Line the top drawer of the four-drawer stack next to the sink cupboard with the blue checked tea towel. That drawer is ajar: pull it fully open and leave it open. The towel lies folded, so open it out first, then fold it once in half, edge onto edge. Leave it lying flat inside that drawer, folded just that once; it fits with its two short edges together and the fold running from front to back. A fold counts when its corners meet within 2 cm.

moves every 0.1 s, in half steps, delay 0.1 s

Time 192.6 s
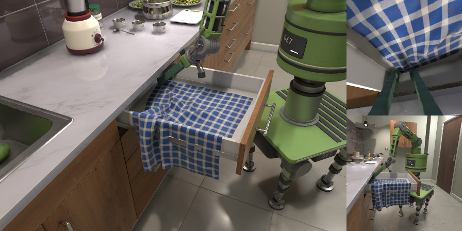C538 R485666534446570547434500425040e560517506

R542450459497498497500
R550450452494498489500
R554450443490496483500
R559452436487494479500
R559452430485492478500
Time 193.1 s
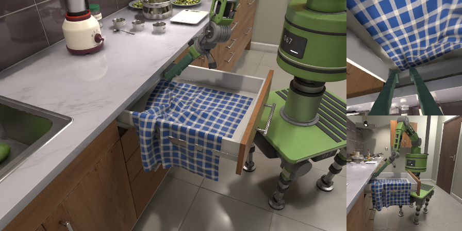C538 R497654523449575543436501423040e569501501

R555454428484492476500
R550454426483492473500
R544454423482490470503
R536456422482490472500
R531460424482490472500
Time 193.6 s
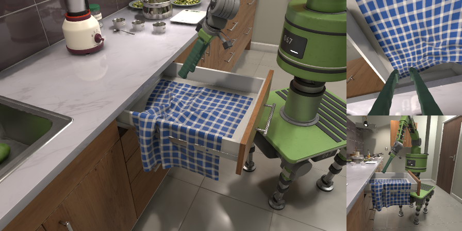C538 R511641504464589528443503418040e582482502

R529460423482490472500
R531458420480490471500
R534456419481488470500
R531456420479488469500
R526470431481490474500
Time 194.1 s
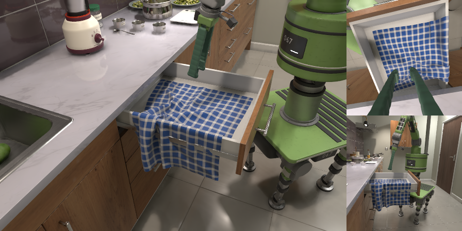C538 R520629483486598511452503412043e588475504

R518486449487494481500
R510496472492496488500
R503500488
R501500498496500498500
hold
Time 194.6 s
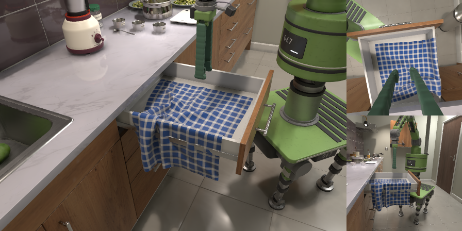C538 R525625472500600501457501410043e587476503

hold
R475510491505498513500
R451520483511496525500
R445524476513496530500
R442522477512496532500
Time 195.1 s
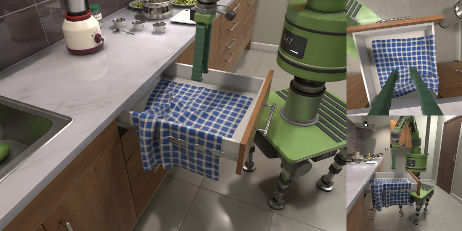C538 R520627470492600504458500409043e587477501

R442522477512496532500
R439524475512496532500
R434530476514494532500
R430534476514494532497
R427542477512496532500
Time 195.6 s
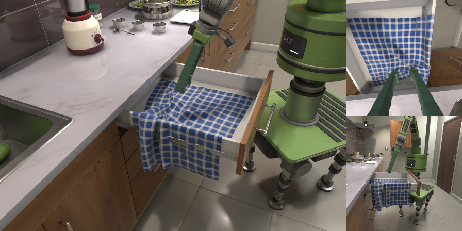C538 R504634464465593515462500407043e586486490

R425546478509496528500
R439544484507496523500
R463536490504496517500
R483520495
hold
